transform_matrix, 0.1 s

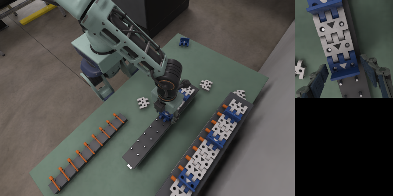R 456 -67 83, 0 0 -100, 100 1 0, 72. Base. Camera 598 -273 708, -36 30 -88, 74 66 -8
matrix: -0.007 1.000 0.002 0.456 1.000 0.007 -0.004 -0.067 -0.004 0.002 -1.000 0.083; gripper: 0.072
base: 0.000 0.000 0.000

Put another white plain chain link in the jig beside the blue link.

matrix: -0.007 1.000 0.003 0.456 1.000 0.007 -0.004 -0.066 -0.004 0.002 -1.000 0.090
